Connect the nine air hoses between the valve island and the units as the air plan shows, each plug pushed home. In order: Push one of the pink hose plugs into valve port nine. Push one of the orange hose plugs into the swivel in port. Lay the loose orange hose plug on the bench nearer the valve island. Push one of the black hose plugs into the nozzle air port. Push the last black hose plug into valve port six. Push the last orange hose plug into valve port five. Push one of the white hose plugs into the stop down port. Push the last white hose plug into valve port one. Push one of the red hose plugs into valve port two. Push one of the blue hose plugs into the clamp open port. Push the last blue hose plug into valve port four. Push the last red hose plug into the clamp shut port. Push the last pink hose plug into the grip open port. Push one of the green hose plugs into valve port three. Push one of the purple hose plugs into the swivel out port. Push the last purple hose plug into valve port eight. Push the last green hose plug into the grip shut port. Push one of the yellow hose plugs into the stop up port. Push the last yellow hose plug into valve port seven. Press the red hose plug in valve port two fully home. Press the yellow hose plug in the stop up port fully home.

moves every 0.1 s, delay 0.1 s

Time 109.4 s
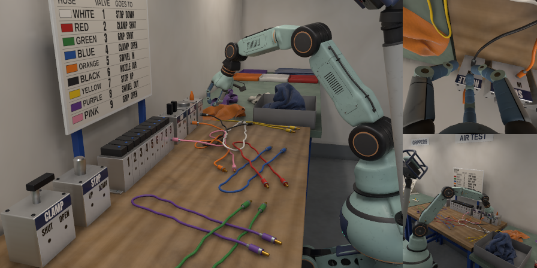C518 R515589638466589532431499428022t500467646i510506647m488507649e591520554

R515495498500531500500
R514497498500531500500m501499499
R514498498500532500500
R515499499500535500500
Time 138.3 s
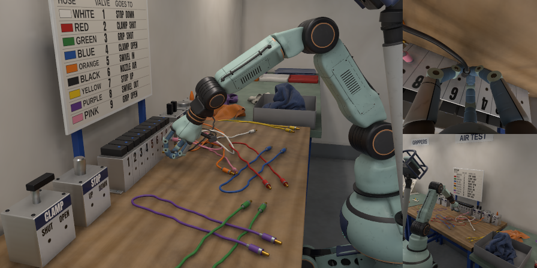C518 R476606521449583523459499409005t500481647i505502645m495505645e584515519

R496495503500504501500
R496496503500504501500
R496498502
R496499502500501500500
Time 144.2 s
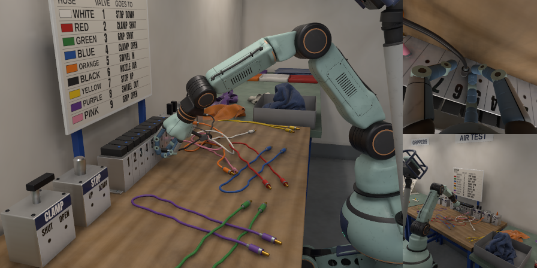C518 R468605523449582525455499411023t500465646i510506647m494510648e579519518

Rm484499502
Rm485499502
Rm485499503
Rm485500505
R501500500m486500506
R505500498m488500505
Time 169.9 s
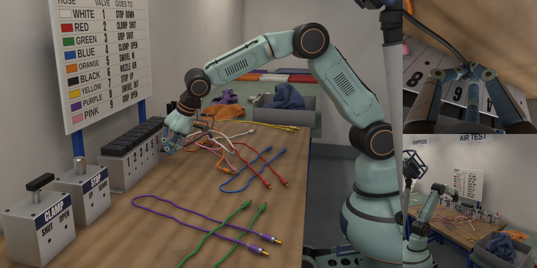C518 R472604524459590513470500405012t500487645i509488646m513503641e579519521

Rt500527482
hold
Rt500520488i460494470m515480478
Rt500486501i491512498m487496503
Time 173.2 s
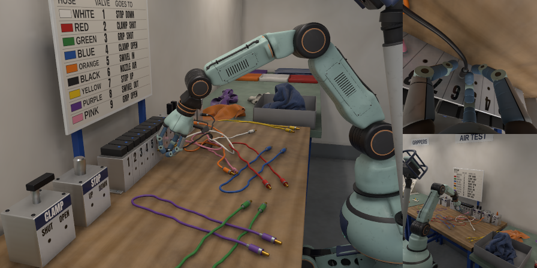C518 R471604523456589513472500404019t500466646i511506647m493501646e580518520

R495498498m497502501
R498499499500499502500m497507501
Rm499506500
Rm500503500
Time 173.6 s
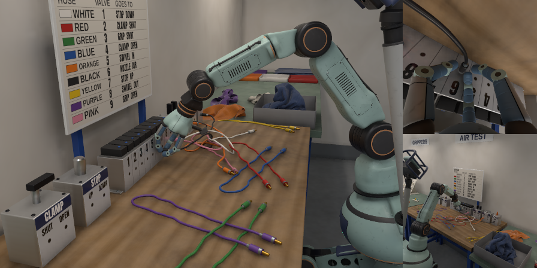C518 R469603522451586513474500404021t500466646i511506647m491503647e581518520

hold
Rm501500500
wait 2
R501501499t500508500i498499500
R502502499t500512500
R502502500t500512500
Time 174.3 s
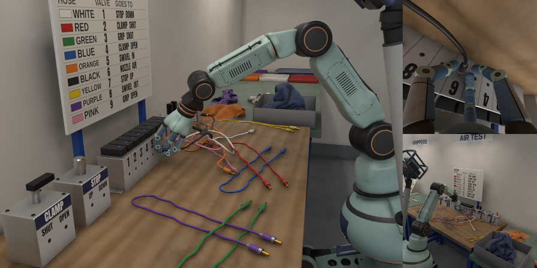C518 R470603522451586513474500404018t500471647i510505647m491505647e581518520

R501501501t500503498i495497497m505497497
R501501501t500511494i484491489m517490489
Rt500521488i473485477m527484477
R501500501t500528484i468483469m532483469
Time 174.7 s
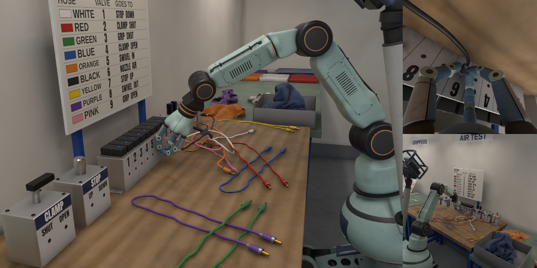C518 R470604523451586513474500404007t500476645i506500644m495500644e581517521

Rt500525486
R501500500t500525487i468484471m532484470
Ri468484470
hold
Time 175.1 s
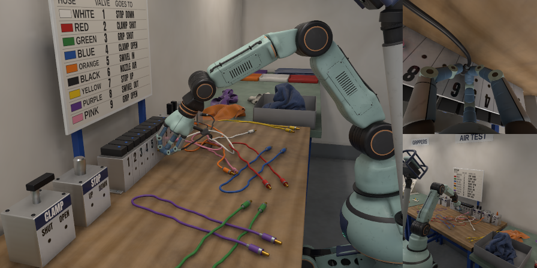C518 R470604523451586513474500404005t500478644i506501644m496501644e581517521

hold
Rm531483469
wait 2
R498500500
R494500501
R492500502
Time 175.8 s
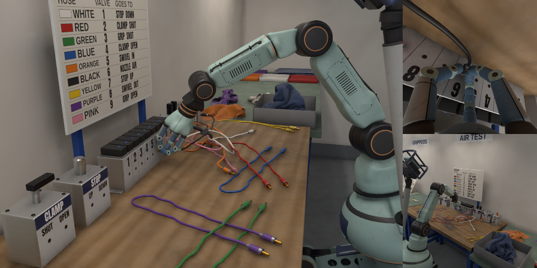C518 R470604523451586513474500404005t500478644i507500644m497501644e580518521

R490500503
R488500503
R487501503
R487501503m527484471
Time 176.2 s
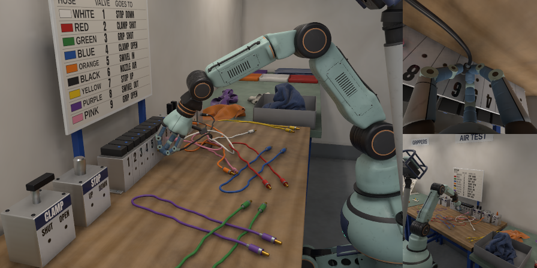C518 R469603524452587513473500404005t500478643i509500645m500501643e579519521

R488501503i463485468
hold
Rm525484473
hold
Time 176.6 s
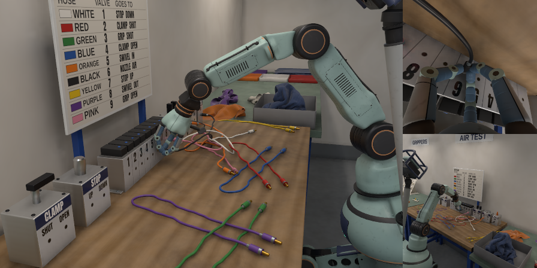C518 R468603524452587513472500404007t500479643i511500645m502501642e578520521

hold
R490503503i462484466
R489503504
R488503504
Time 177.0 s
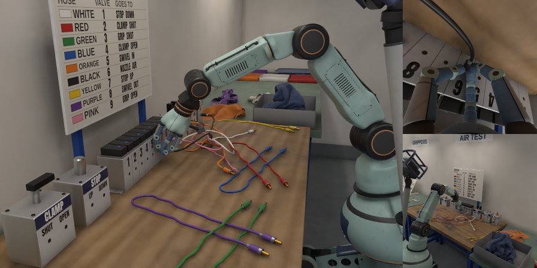C518 R467603524452587513473500404007t500481642i512500646m503501641e578520521

R488504504m523484474
R488504504
Rt500519490
hold
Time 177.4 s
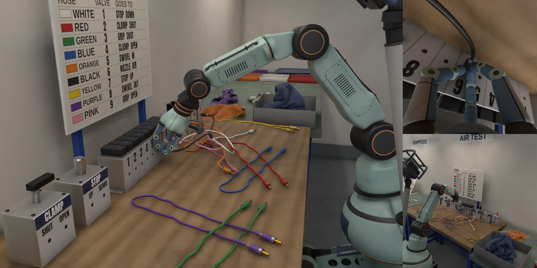C518 R466603524451586514473500404008t500482642i513499646m505501641e578520521

hold
R488505504
R487505505
R486505505
R485505505
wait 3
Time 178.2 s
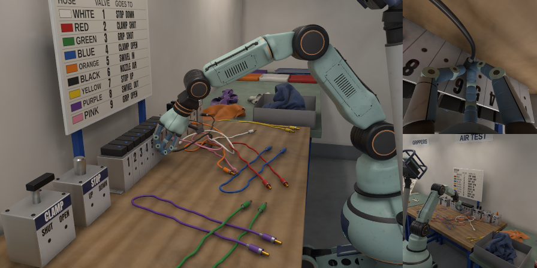C518 R466602524450586514473500404010t500482642i514499646m506500640e577520521

R491505504
R495505503
R500505501
R503505501
R502505501
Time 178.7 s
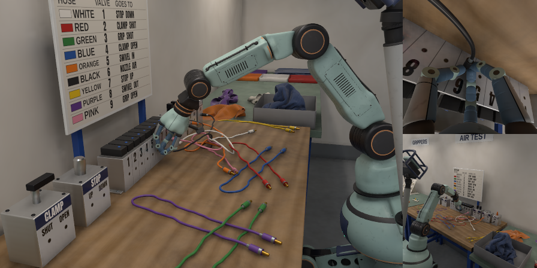C518 R466602524450586514473500404008t500482642i513499646m505500641e579519521

hold
R501505501t500520489i459484465
hold
Rt500504497i473492484m508492492
Rt500484500i498506500m487504505
Rt500485499
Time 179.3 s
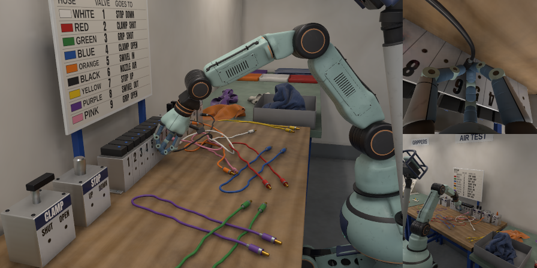C518 R467603524450586513474500404007t500482642i512500647m503500642e579519521

Rt500484500
Rt500495501m485507507
Rt500503501m481509508
Rt500507501m479508508
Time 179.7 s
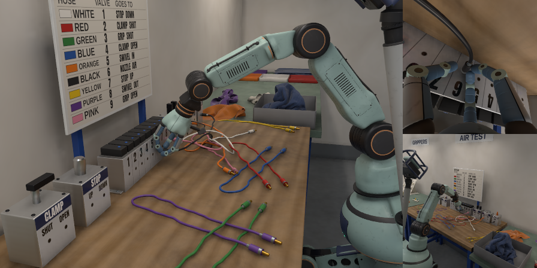C518 R468603524451586513474500404018t500466642i511506647m497503644e579519521

Rm479508507
Rm478507507
Rt500502500m478506507
Rt500501500m478505506
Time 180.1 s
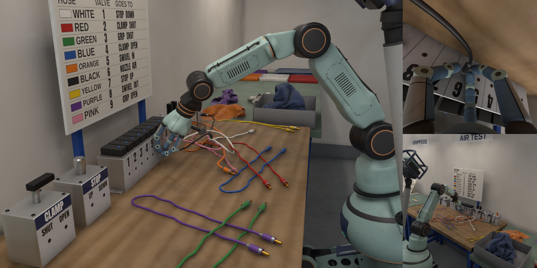C518 R468604524450586513474500403015t500473642i511506647m493504647e579519521

Rm479504505
Rm481503504
R496500500m482503504
R500500498
R503500496500501499500m482504505
R503499496500505499500m483507505
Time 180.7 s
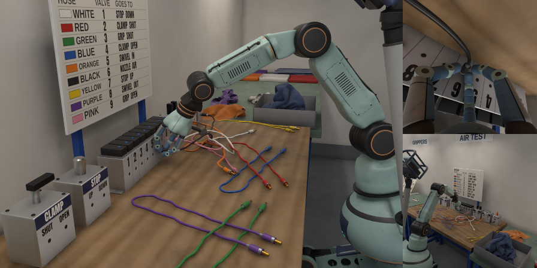C518 R469604523451586513474500404017t500473642i511506647m490503647e580518521

R502499497499508498500t500501500m488508504
R501499498499509498500t500502499m495508502
R501500499499510498500t500504498m503506500
R501500498500510497500t500506497m504504500
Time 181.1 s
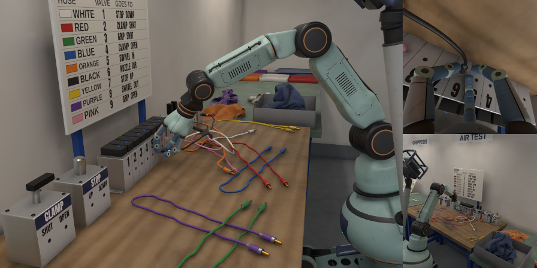C518 R470603522455587518461499408022t500473642i511506647m485510649e580519519

R502500498499510497500t500507496m503503499
R502500498499510498500
R502500499500510498500t500504498m501501500
Rt500500501
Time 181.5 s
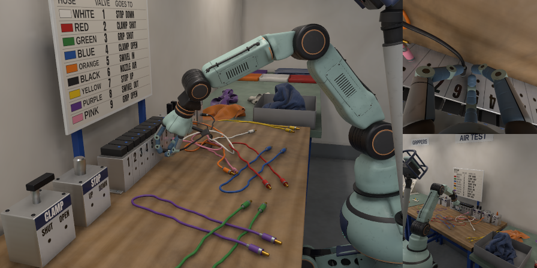C518 R472603522461589524448500415017t500479639i511506647m488513648e577520518

R500501499500502499500t500496503
R500500500t500491506
R500500500t500491505
Rt500492504
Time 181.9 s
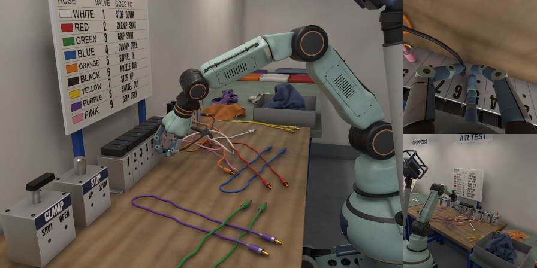C518 R472603522462589525446501416022t500472644i511506647m488513649e577521518

Rt500495502
hold
Rt500498501
Rm501496499
Rt500499501m503493498
Rm503493498
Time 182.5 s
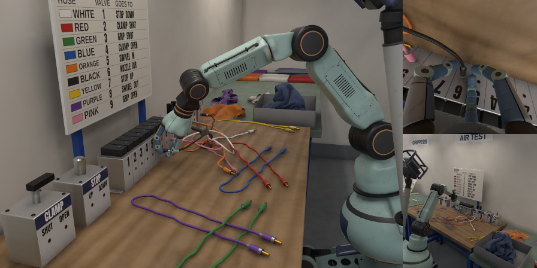C518 R472603522462589525447501415025t500467646i511506647m488511649e577521518

hold
hold
hold
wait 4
R501500500t500506500i496498500m505497500
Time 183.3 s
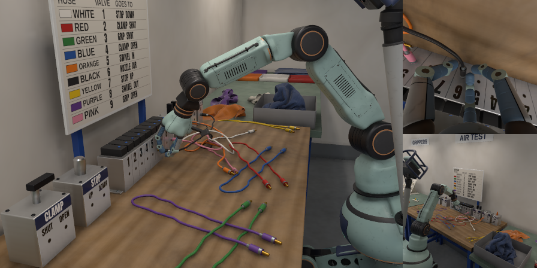C518 R472603522462589525447501415022t500466647i511506647m491505647e577521518

hold
R501500501t500506500i496498500
R501500502t500506500i495498500m503498499
R501500502t500506500
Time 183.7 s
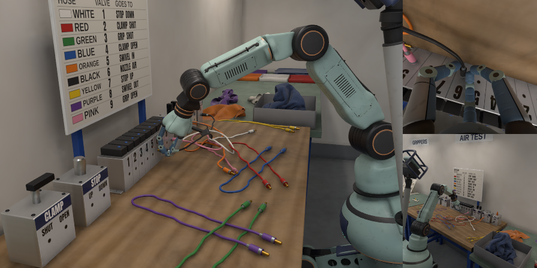C518 R472603522462589525447501415013t500473647i508504647m494503648e577520518

R501500502t500506500i494497499m506497499
R501500503t500506500i493497499
Rt500507499
Rt500507499
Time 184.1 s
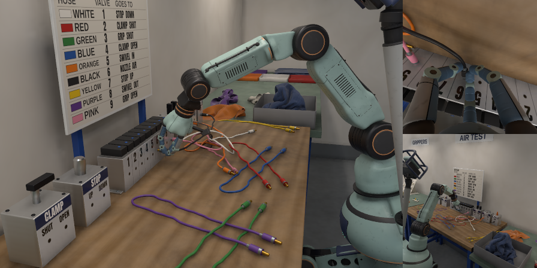C518 R472603523462589525447501415008t500478648i507503649m495504649e578520518

R500501502t500508497i488494493m511492493
Rt500509496i486493492m513491492
hold
hold
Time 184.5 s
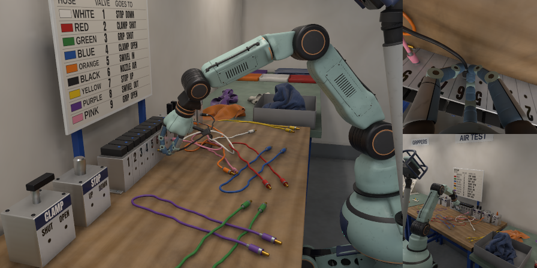C518 R473603523462589525447501415005t500481647i506500649m496505649e578520518

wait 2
R497500502
R493500503
R491501504
R489501504500500501500
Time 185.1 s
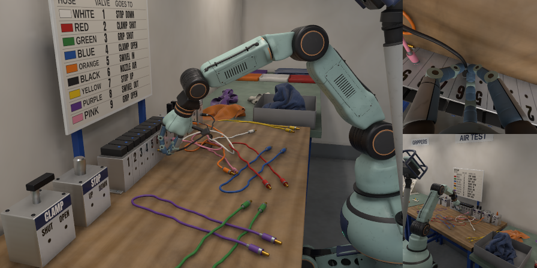C518 R472603523463590525446501416006t500480647i508499649m498504648e577521518

R487501505
R486501506t500510496i483496491m511491492
R487502505t500512495i480496490m510491492
R492503504t500513495i477494488m509491493
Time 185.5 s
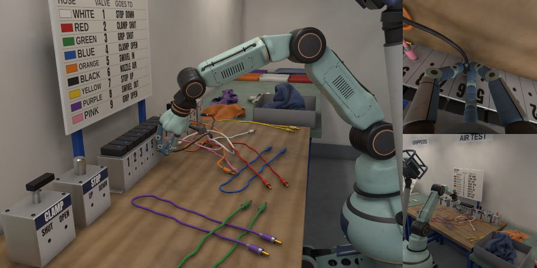C518 R469603524463589525446501416009t500479647i513500650m503503645e575522518

Rt500513495i475493487m508490493
Rt500514495i474492486m509490492
Rt500515494i473492485m510489491
Rt500516494i471491484m511489491
Rt500516493i470490483m512488490
R494502503t500517493i469490482m513487489
R492502503t500518492i468489481m514487488
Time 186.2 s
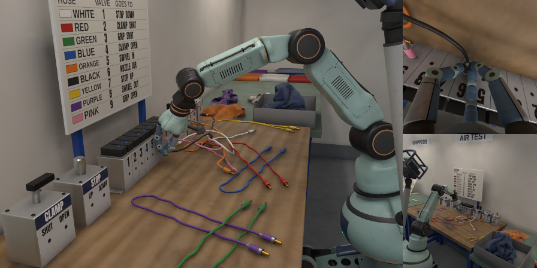C518 R468603524462589525446501416010t500480647i513500651m505503645e574523518

R492502504i467489480m514487487
R492502504t500519491i465489478m514486486
Rt500520491i464488477m514486486
Rt500521490i463488476m515486485
Ri462487475m516485484
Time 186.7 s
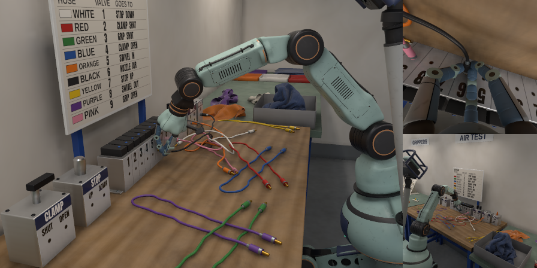C518 R468603524463589525446501416011t500480647i514499651m507502644e574523518

Rt500522489i461487474m517485483
Rt500523488i460486472m517484482
R491503504t500524488i459486471m518484481
R490503504t500524487i458485470m519483480
R489503504t500525487i457485469m519483479
R489503505t500526486i456485467m520483478
Rt500527485i455484466m520483477
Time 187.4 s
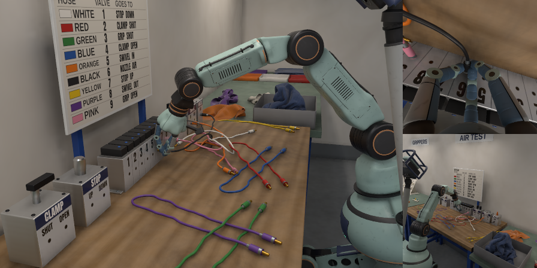C518 R467603524462589525446500416013t500481647i515498651m508501643e573524518

Ri454484465m520482476
Rt500528484i453484463m521482475
Ri453483462m522482474
Rt500529483i452483461m522481473
R489503505t500530482i451483459m523481472
R488503505i450482458m523481471
R487503505t500531481i450482456m524480469
R487503506t500532481i449482455
Rt500532480i448482454m524480468
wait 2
R493504504
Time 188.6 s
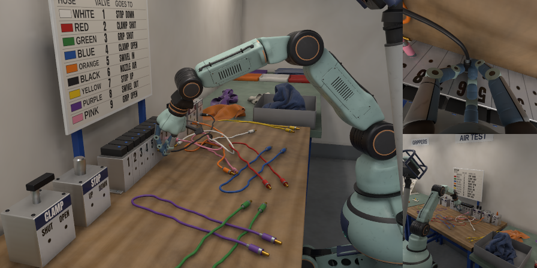C518 R467602525461589525446500416016t500482646i518497651m511500642e573524518

R497504502
R502504501
R505504500
R505504500
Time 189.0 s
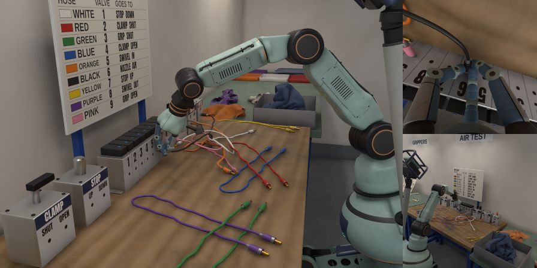C518 R468603525461589525446500416012t500483646i516499651m509502643e575522518

hold
hold
Rt500496498i477497488m495495498
Rt500487498i500519500m488499502
Rt500489497
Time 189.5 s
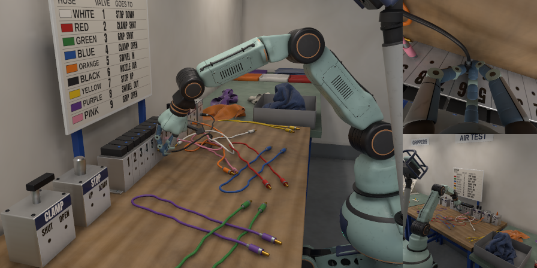C518 R468603525461589525447500415010t500482644i514501651m506503643e575522518

Rt500487497i501515499m487499502
R499501501t500490501i498497497m486497501
Rt500495503i496490496m484493501
Rt500501504m482493502
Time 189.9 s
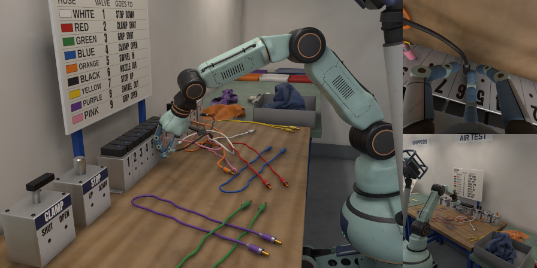C518 R469604524461589525447500415021t500466643i513513649m500504643e576522518

Rm479494504
Ri499498499m476496506
Rm473497507
hold
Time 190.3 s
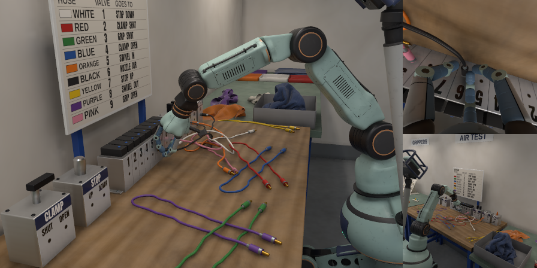C518 R470604523461589524447500415017t500469646i511507647m496503644e576522518

Rm473498506
Rm473498506
hold
R497499503m476497504
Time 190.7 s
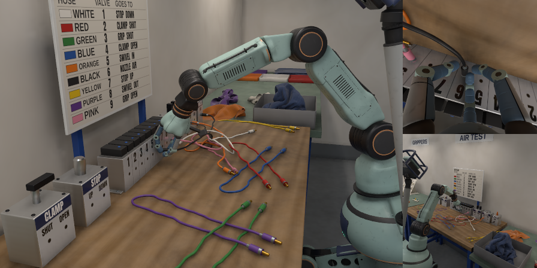C518 R470604523461589524447500415020t500469646i511506647m491505648e576521518

R501499500m478496502
R503499499499500498500m481495501
R503498500498498496500m486495500
R502497502497496495500m494494498
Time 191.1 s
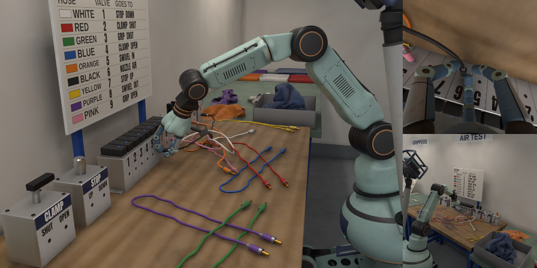C518 R471604522462590523448500415025t500469646i511506647m484505649e576521518

R502497503497495495500m500494497
R502497503498495495500
Rm500494498
hold
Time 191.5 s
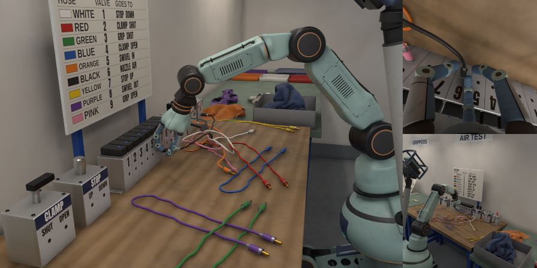C518 R472603523468593517455501411025t500469646i511506647m483506647e576522519

Rm499494498
hold
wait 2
Rt500498501m496497499
Rm509495500
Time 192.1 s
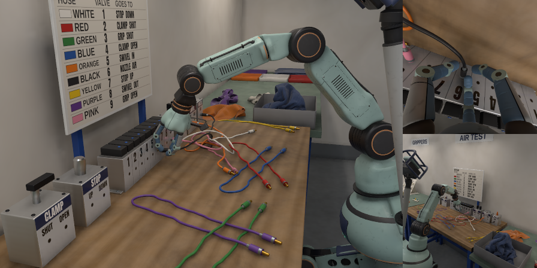C518 R472603523468593517454501411025t500468646i511506647m483506647e576522519

hold
Rt500499500m509495499
Rm506496498
Rm504496499
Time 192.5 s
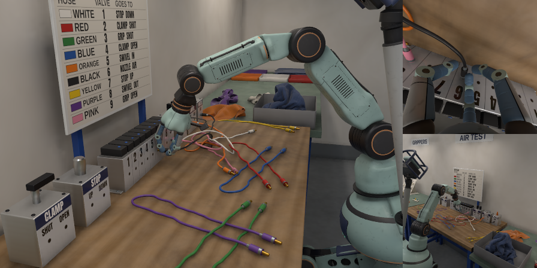C518 R472603523468593517454501411022t500466647i511506647m490504648e576522519

Rm505496499
Rm505496499
Rm505496498
Rm505496498
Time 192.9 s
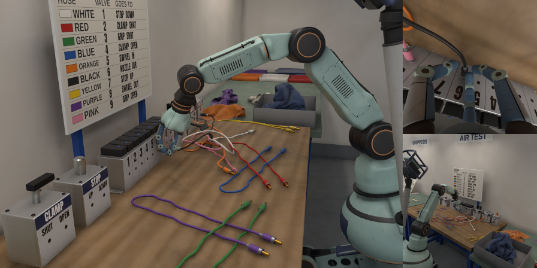C518 R472603523468593518454501411020t500466647i511506647m493503648e576522519

hold
Rm503497499
hold
Rt500505500i496497500m501500499
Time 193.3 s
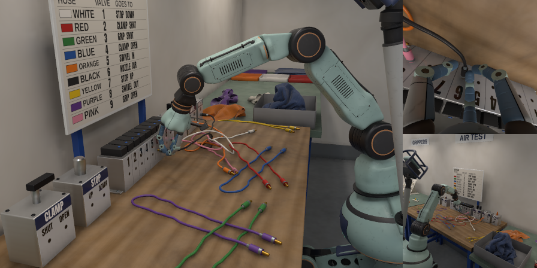C518 R472603523468593518454501411018t500466647i511506647m496502648e576522519

hold
Rt500505500i495497500
Rt500506500i494497499m501499499
Rt500505500
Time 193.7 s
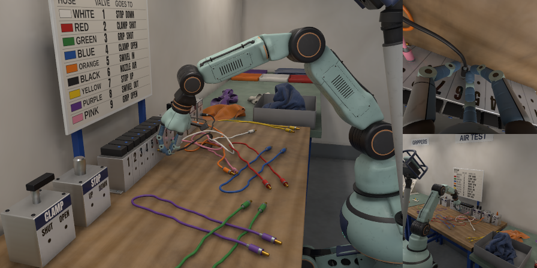C518 R472603523468593518454501411012t500473647i508504648m495503647e576522519

Rt500505500
Rt500505500
Rt500505500
Rt500501499
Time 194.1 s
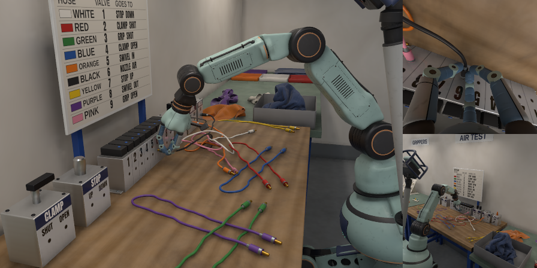C518 R472603523468593518454501411008t500478647i507504648m494503648e576522519

Rt500512494i482490488m517490488
Rt500523487i470483474m529483474
Rt500528484i465481466m535480466
Rt500522488i470487474m530482473
R498500501t500515492i476493482m525485479
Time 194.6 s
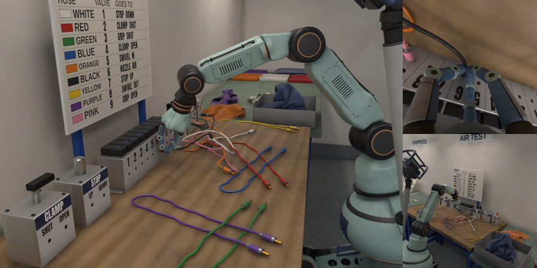C518 R473603523468593517454501411002t500484644i502495643m500504645e576522519

R499500503i478494484m518482482
R499500504t500516492i477494483m518480481
R499500504t500515492i478494484m517481482
R499499505t500511495i482496489m513483487
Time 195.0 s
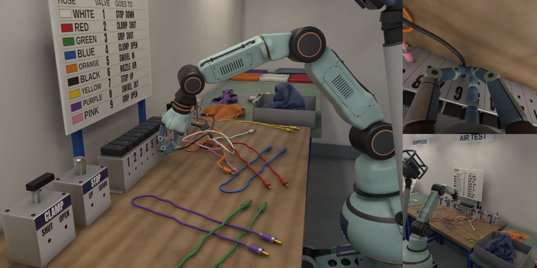C518 R473603523468593517454501411004t500484644i502495643m504507644e576521519

R499499506
Rt500512494i481495487m514482485
R499500505500500500500i480495487
Rm514482485
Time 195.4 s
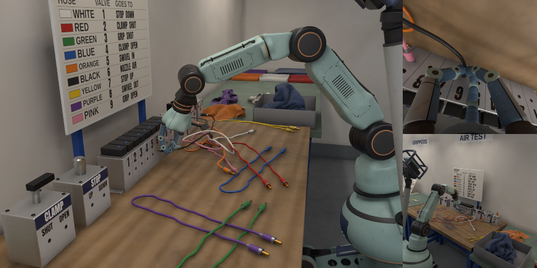C518 R473603523468593517454500411004t500484644i502495644m504508645e576521519

R499500505t500511495i481495488m513482486
Rt500512494i480495487m514482485
Rt500513494i479494486m515481484
Rt500514493i478493485m516480483
Rt500515492i477493484m517480482
Ri476492483m518479481
Rt500516491i475492482m519479480
Rt500517490i474491480m520478478
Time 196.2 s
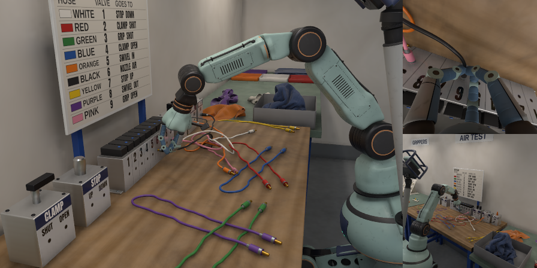C518 R473603523468593517454500411004t500485645i503495644m504508645e576521520

Rt500518490i473491479m521478477
Rt500519489i473490478m521477476
Ri472490477m522477475
Rt500520488i471489476m523476474
Ri470489475m523476473
Rt500521487i470489474m524475472
Rt500522487i469488473m524475471
Rt500495502i502507503m494492502
Rt500505498i490500495m505486494
Rt500515492i478494484m517479482
